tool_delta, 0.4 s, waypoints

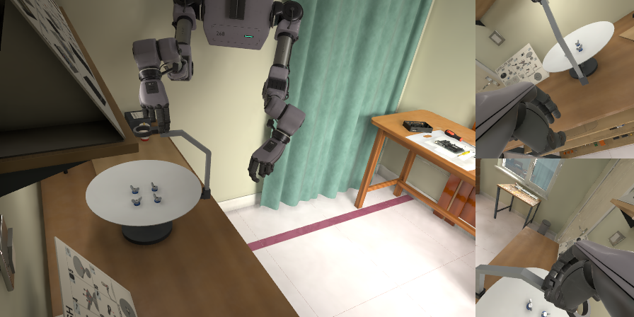R -181 473 967, 8 100 -1, 32 -4 -95, 17, tips 15 30 124, 22 62 125, 5 63 125, -12 42 56, -28 39 51. L 132 653 1019, 0 100 -1, 75 0 67, 23, tips 15 -28 124, 22 -66 125, 5 -65 125, -11 -40 66, -27 -38 60. Base. Camera 857, 4 50 86, 100 -9 0

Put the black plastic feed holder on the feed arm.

R500499505501500500485t507539481i498479491m500480490r500501500l500501499 L500501500500500500501t500500500i500500500m500500500r500500500l500500500
